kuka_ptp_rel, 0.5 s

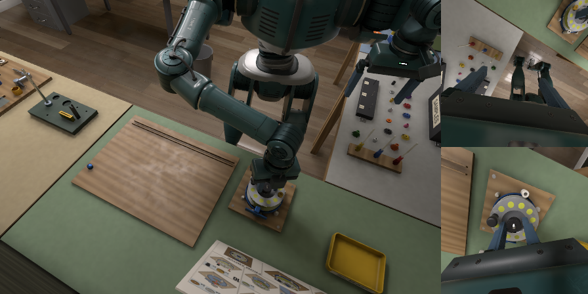R joints 79 10 -94 78 -99 83 -129, 477 10 72, 0 0 -100, -31 95 0, 33. L joints 98 65 -73 139 -68 103 -102, 279 221 276, 0 0 -100, 0 -100 0, 110. Torso joints 406. Base. Camera 802 -73 681, -58 -10 -81, -19 98 2

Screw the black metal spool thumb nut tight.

R: PTP_REL {A1 0.00, A2 -0.02, A3 0.01, A4 -0.01, A5 -0.03, A6 -0.02, A7 -0.27}
R: GRIP(14.3)
L: PTP_REL {A1 -0.02, A2 0.07, A3 0.00, A4 0.01, A5 -0.01, A6 -0.01, A7 -0.07}
